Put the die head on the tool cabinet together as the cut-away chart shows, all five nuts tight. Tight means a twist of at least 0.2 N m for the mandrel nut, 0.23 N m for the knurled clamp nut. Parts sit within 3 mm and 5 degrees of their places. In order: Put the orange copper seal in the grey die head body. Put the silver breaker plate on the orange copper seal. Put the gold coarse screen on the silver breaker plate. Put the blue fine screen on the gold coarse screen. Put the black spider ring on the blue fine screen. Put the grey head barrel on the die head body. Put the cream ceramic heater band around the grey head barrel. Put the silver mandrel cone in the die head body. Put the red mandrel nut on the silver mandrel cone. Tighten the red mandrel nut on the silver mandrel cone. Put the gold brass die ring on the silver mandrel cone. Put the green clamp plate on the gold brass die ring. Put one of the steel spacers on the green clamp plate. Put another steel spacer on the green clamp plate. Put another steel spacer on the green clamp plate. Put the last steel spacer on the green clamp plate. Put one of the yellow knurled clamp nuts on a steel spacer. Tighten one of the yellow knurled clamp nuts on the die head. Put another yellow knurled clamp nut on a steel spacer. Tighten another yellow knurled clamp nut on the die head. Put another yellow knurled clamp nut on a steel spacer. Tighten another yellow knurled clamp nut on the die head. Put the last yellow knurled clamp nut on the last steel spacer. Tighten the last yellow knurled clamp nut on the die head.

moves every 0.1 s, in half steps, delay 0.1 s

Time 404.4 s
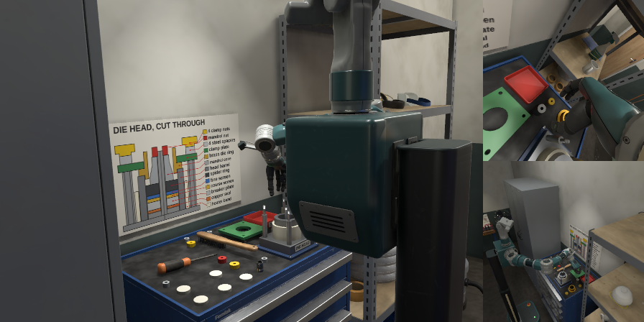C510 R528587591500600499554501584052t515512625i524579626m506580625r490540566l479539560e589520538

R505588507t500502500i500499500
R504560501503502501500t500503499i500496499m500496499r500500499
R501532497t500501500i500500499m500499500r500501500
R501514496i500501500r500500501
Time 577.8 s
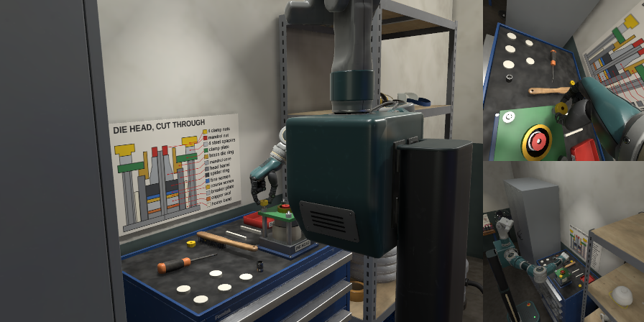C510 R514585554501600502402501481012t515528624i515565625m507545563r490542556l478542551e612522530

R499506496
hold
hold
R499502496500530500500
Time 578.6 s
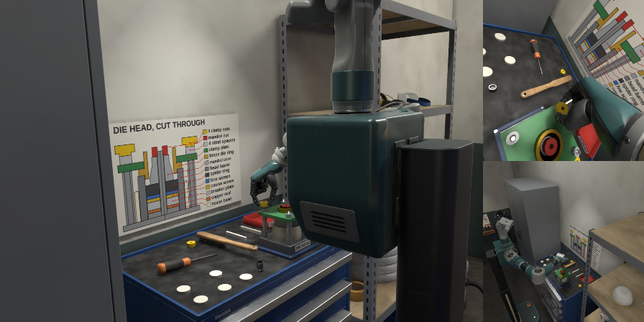C510 R514586554502600501404501528011t514529624i515565625m507545563r490543556l478542551e616522529

R501502497500578500500e495510504
R499502496500584500500
R501502497500590500500
R501502497501596497500e439488526
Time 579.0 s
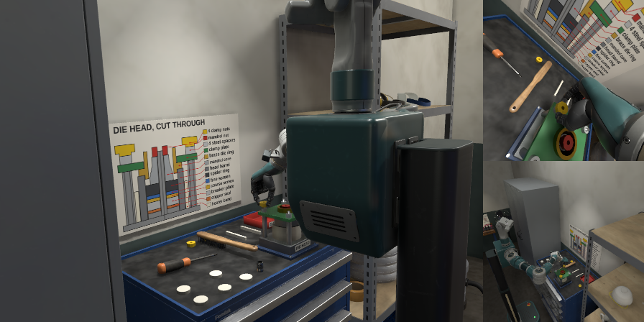C510 R514586554501600500430501571011t514529624i515566625m507545563r490543556l478542551e614523530

R501502496501604497500
R501502496499608498500e405480531
R501502496499608498500
R502502495499608498500
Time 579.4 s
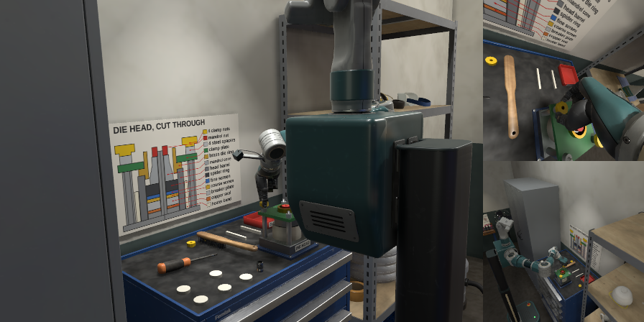C510 R514586554500600499496501600011t515529624i515566625m507545563r490543556l478542551e599520535

R502502495499608498500e403498514
R502502493499606496500
R502502493497606497500e413484502
R503502490497606499500e424468496
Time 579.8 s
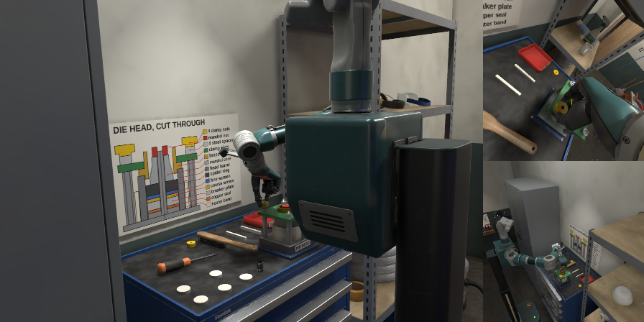C510 R514586555499600498573502568011t516530623i515566625m507545563r490543556l478542551e576518539

R503502490499600498500t502515495i503483495e435462492
R501502491499568498500t500505499i501494499e455476493
R501502491497524499500t499500500i500501500
R502502493498466501500t499499500i499501500
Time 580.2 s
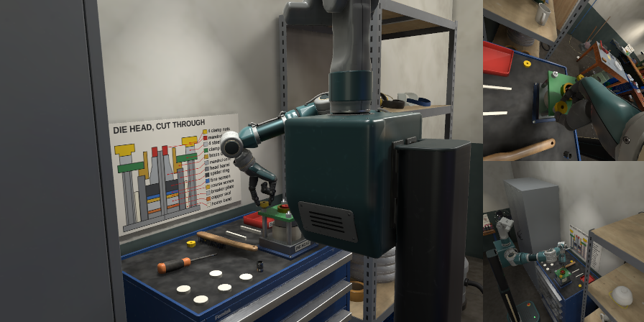C510 R514586554499600499597501526012t517529624i516568625m507545563r490543556l478542551e567512537

R501502496500420500500t499498500i500501500
R501500497502396499500t499498500i500501500e555482499
R502498499502392499500t499494500i500504500m500500502r500499501l500499501
R502498499503392501500t499493500i500505500m500499506r500498504l500500503
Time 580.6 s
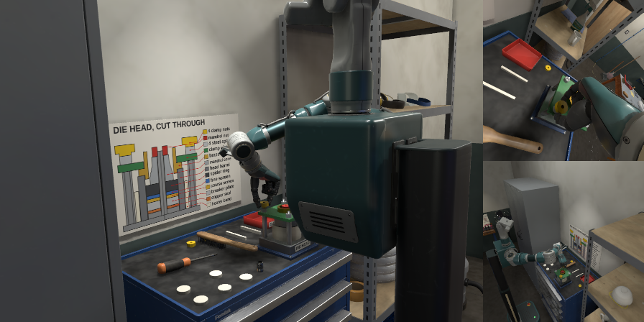C510 R514586554500600499560501580017t516525624i515571626m507545563r490543556l478542551e577510537

R499500498501392502500i500503500l500499504
R499498498501392502500t500498501m499500506r500499507l501498506e610530487
R501498497501394502500m499500506
R501498497501394502500r500500504l500500502
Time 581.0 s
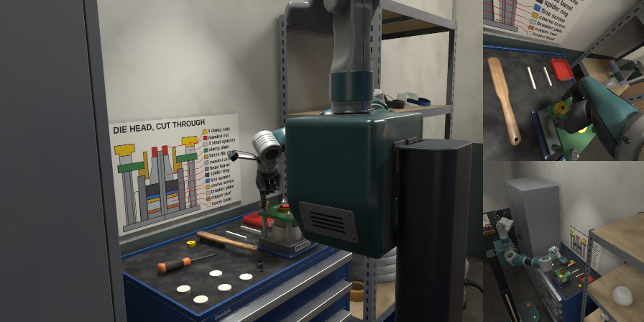C510 R514586555501600499496501600024t515520624i515574626m506544570r490540563l478540557e592513536

R501496497501394502500r500500502l500500502
R499498498501402502500
R499498498501412502500m500500501
R499498498499418503500l501499501
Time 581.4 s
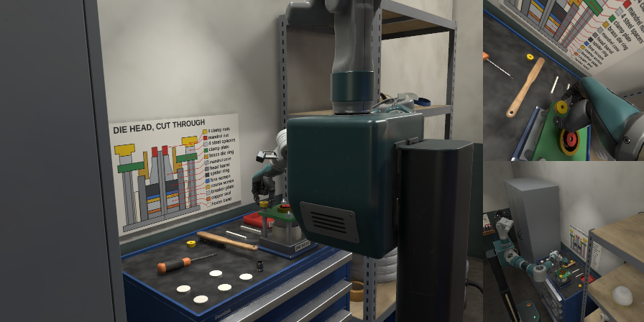C510 R515586554501600500425501566023t515520625i515574626m506543574r490540566l478540559e613520529

R499498498499424503500
R500498500499428503500
R500498500498428501500
R499498498500426500500e484494508
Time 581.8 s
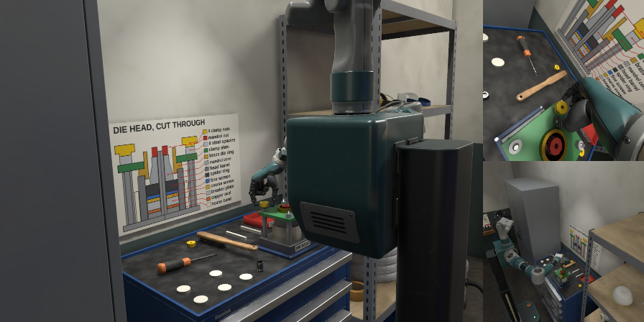C510 R515586555501600500402501518023t515520625i515574626m506543574r490540566l479539560e615522529

R499496496501426502500
R499496496501420502500
R501500496500408500500
R499500496500398500500
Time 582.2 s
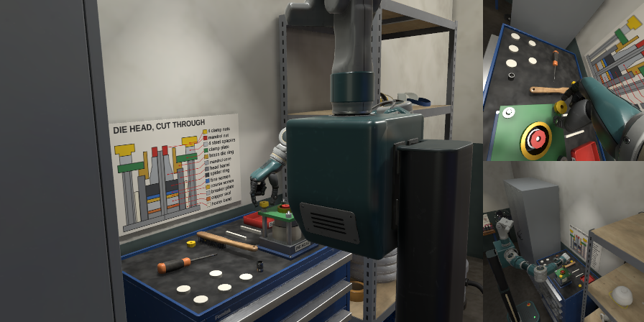C510 R515586555500600500405500469023t515520625i515574626m506543574r490540566l479539560e610521531

R499498496500394500500e407498532
R499498496500392500500
R501498496500390500500
R501500496499390498500e393502516
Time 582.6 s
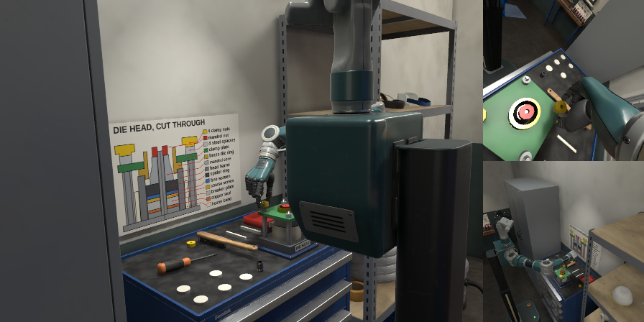C510 R514586555499600500462500407023t515520625i515574626m506543574r490540566l479539560e588522538

R501498496501392497500
R501498496501392497500e407494502
R501500497501392497500
R502498499501390497500e434492494
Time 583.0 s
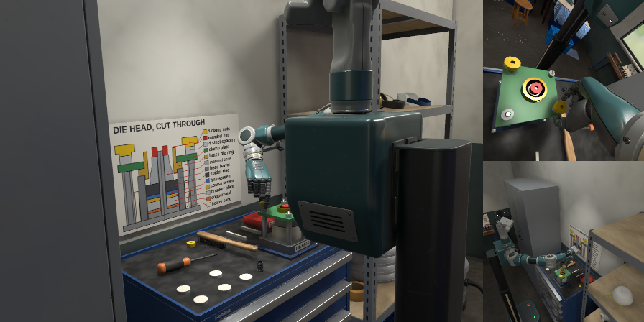C510 R514586554499600499529500404023t515520625i515574626m506543574r490540566l479539560e574521539

R503498497504390499500
R503498497504410499500t500506500i500495500e466482495
R501498497503446497500i500489500
R502498499501478497500t500506500i500494500
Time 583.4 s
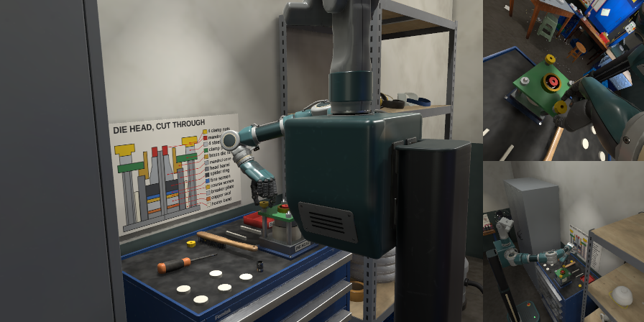C510 R514586554500600499584500446017t515525625i515569626m506543574r490540566l479539560e564518538

R502500499502494499500t500506500i500494500
Rt500505498i501494498l500500499
Rt501512496i502486496m500500497r500500498l500500498
Rt502519493i503479492r500500497l500500497
R499498498500520500500t502521493i503478492m500500497r500500497l501500497
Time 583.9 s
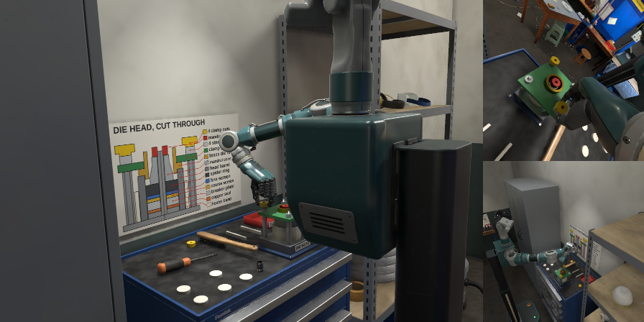C510 R515586555500600500586500449012t515528624i516566625m506543573r490540565l479539559e564518538

R499498498500560500500t502521493i503478492m500500497r500500497
R499498496500594500500m500500497r500500497l501501497
R499498496500606500500m500500497r500500497e540512505
R499498496501608502500m500500497r500500497l500500498
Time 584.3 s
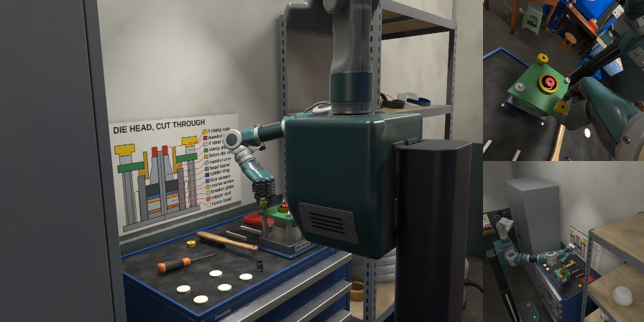C510 R515586555500600500561500421011t515529624i515566625m506544569r490540561l479539555e566521538

R499498496501610502500m500500497r500501497l500500498
R499498496501610502500e586502496
R499498496501608502500m500500497l500501498
R499498496501608502500m500501498r499501499
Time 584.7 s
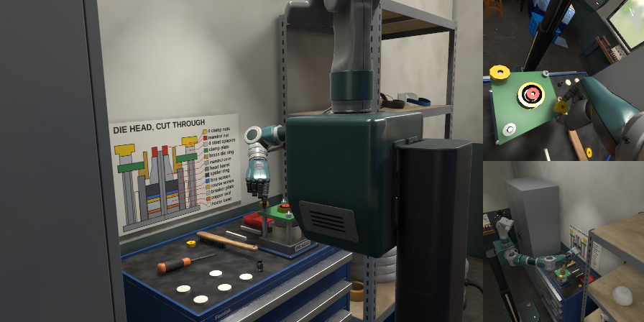C510 R515586555500600500487500401010t515529624i515566625m506544566r491541558l479540553e581521539

R499498498501608502500e598504481
R499498498500608500500
R499498498501606502500m500501499r500501499l500501499
R499498498501600502500e574498471
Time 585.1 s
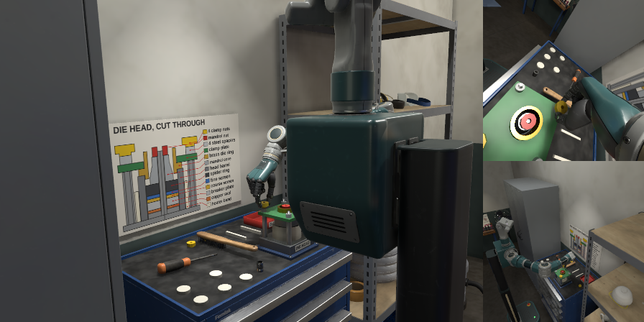C510 R515586554501600500421501438011t516529624i515566625m506544564r490542557l479541551e601522535

R499498498501588502500
R497500499500580500500
R499500498500576500500
R499500498500574500500
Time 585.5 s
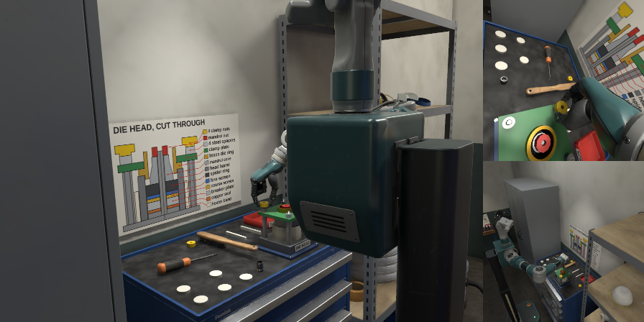C510 R514586554501600500400501506012t516528624i515565625m506545563r490542556l478541551e614521529

R499500496500572500500e513516495
R499500498500574500500
R499500498502580499500
R499498498502584499500
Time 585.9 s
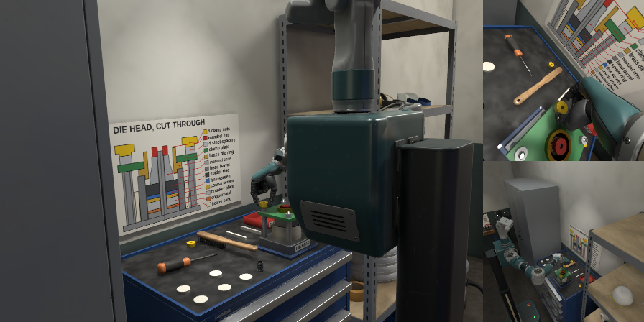C510 R514586554500600499413501549012t515528624i515565625m506545563r490542556l478541551e616523528

R499498498502592499500
R499500498500602500500
R499498498500608500500e407484532
R499498498502610499500
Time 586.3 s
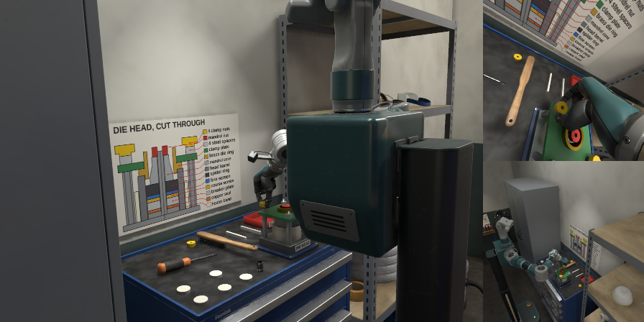C510 R514586554500600499461500592012t515528624i515565625m506545563r490542556l478541551e606522533

R499498498501610497500e394486524
R499498498499610498500
R501500497499610498500
R501500497499610498500e410492505
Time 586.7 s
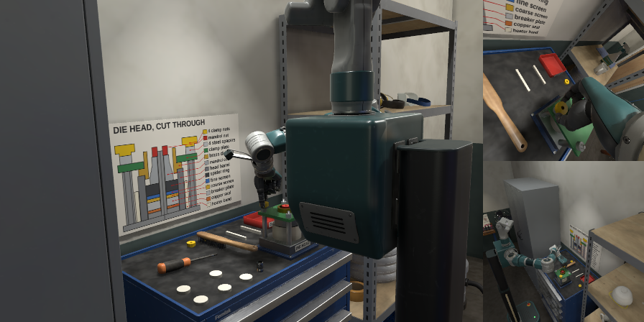C510 R514586555499600500538500593012t513528624i515565625m506545563r490542556l478541551e586519538

R501500496497608499500e414468497
R501500496497606499500t504519494i503482494r500501500e423458492
R501498496497578499500t502508498i501492498e448468491
Rt500499500i500501500r500499500
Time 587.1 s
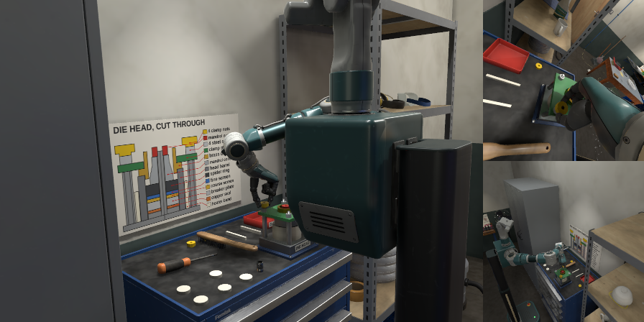C510 R514586555499600501592500540012t513528624i515565625m506545563r490543556l478541551e569515538

R501500496498478501500r500499500
R501500496500428500500t500498500i500501500
R501500496500400500500t500498500i500501500e549484499
R501498496500392500500t500495500i500504500m500500501l500500501
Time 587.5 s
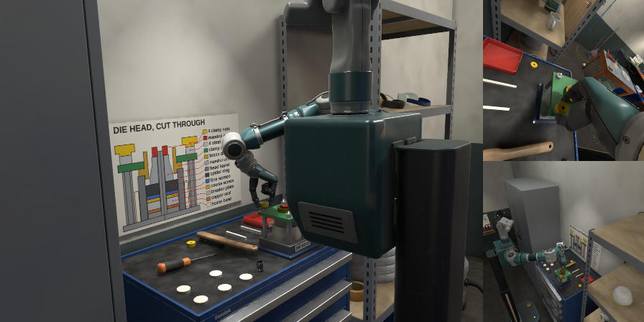C510 R514586555499600500588500547015t513526624i515568625m506545563r490542556l478541551e570512537

R501498496500392500500t501494500i501506500m500499505r500498503l500499503
R501500496500392500500i500504500m500499506r500499506l501497504e599520496
R501500497500392500500t501498500m500500506r500499505l501498505
R501500497500392500500m500500506
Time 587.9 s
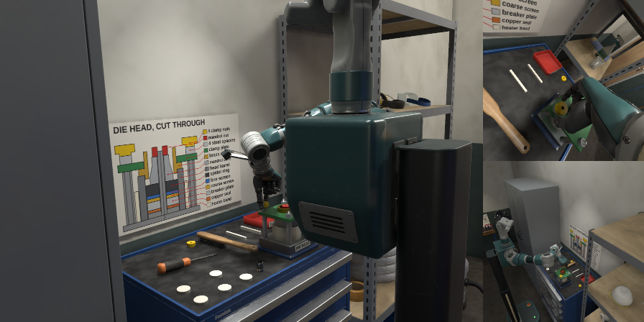C510 R514586555500600499519501598024t514520624i515573625m506544568r490540560l479539554e591513536

R501500496501392502500m500499505r500500502l500500502e614542473
R501500496501392502500m500500502r500500502l500500502
R501498497501400502500m500500502r500500502
R499498498501410502500r500500502l500500502
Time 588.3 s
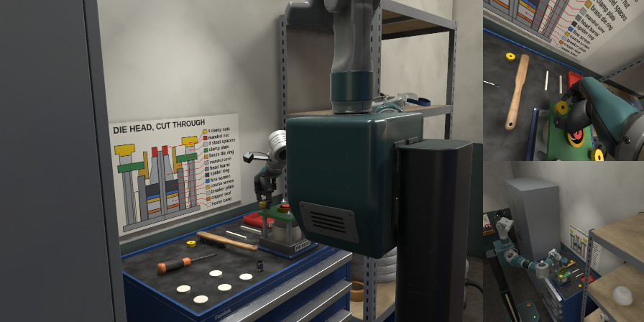C510 R515587554501600500445501583024t514520624i515573625m506544573r490540563l479539557e611520531

R499498498499418503500r500500502
R499498498499424503500
R499498498499428503500
R500498500498428501500
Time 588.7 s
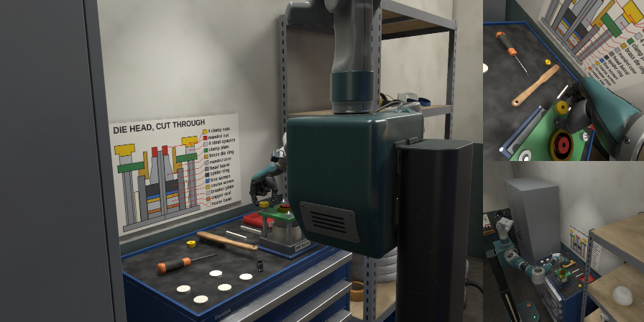C510 R514586554501600500408500539024t514520624i515573625m506544574r490540565l478539559e616522528

R500498500500426500500
R499498498501426502500
R501500496501422502500
R501498496500410500500
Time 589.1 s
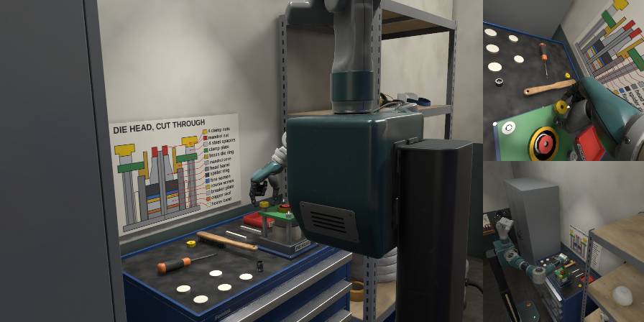C510 R515587555501600500400501494024t514520624i515573625m506544574r490540566l478539559e613523530

R499498496500400500500e427494529
R497498497500394500500
R499498496500392500500
R501498496499390498500
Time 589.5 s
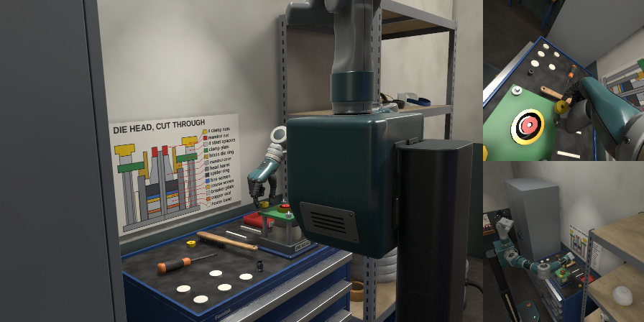C510 R514586555500600501434500425024t514520624i515573625m506544574r490540566l478539559e595523537

R501498496499390498500e394502518
R501500496501392497500
R501500496502392499500e408494504
R503500497502392499500
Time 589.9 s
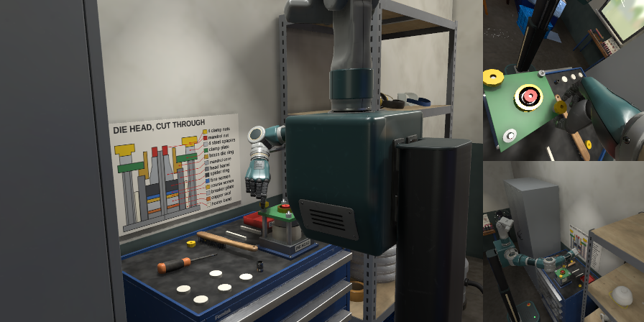C510 R514586555499600500496500400024t514520624i515573625m506544574r490540566l478539559e579523539

R502496499501392497500e430492496
R502498499503390497500
R501498497503402497500t500503500i500497500e462484495
R501500497503438497500t500509500i500491500
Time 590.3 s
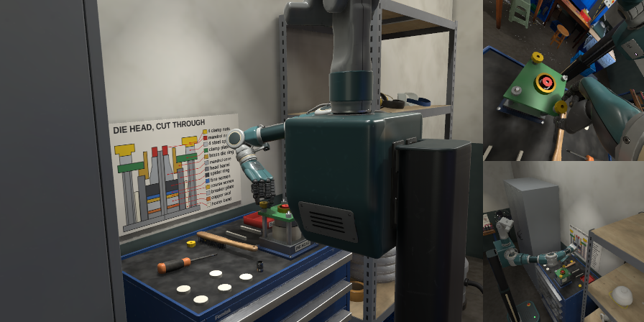C510 R514586555499600499568500426024t514520624i515573625m506544574r490540566l478539559e566521538

R502498499502474499500t501503500i501498500
R502500499502492499500t500499500i500499500
Rt500502500
Ri499501500
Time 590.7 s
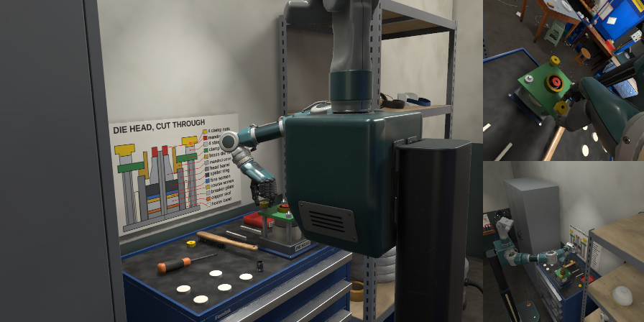C510 R515586555500600500586500449018t515524624i515569625m506544574r490540566l478539559e564520538

hold
Rt500504500
Rt500502500i500497500
Rt501510498i502488498m500500498r500500498l501500499
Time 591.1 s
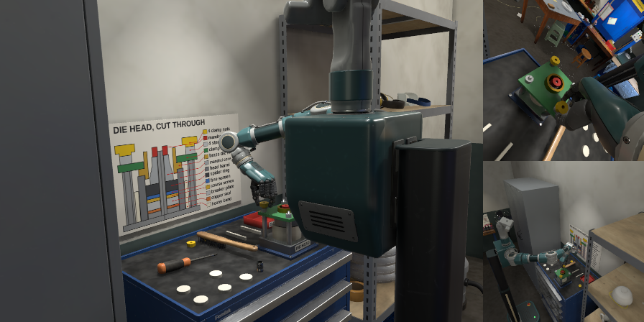C510 R514586555500600500586500449014t515528624i515570625m506544574r490540566l478539559e564519538

R501498496500502500500t502518494i503481494m500500497r500500497l501500497
R501498496500532500500t502521493i503479493m500500497
R501498496500574500500t502522493i503479493m500500497r500500497l501500497
R501498496500600500500m500500497r500500497e531514504
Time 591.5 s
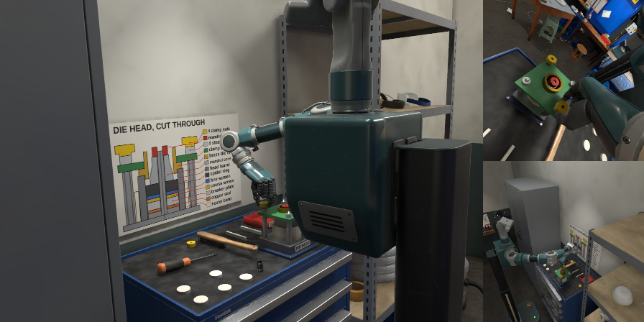C510 R514586555500600500571500429011t515530624i516566625m506544571r490540562l479539556e566521538

R501498496501606502500m500500497l500501498
R501498496500608500500m500500497r500500497l500500498e560504501
R501498496500608500500
R499498496500608500500t503521493m500500497r500501497l500501498
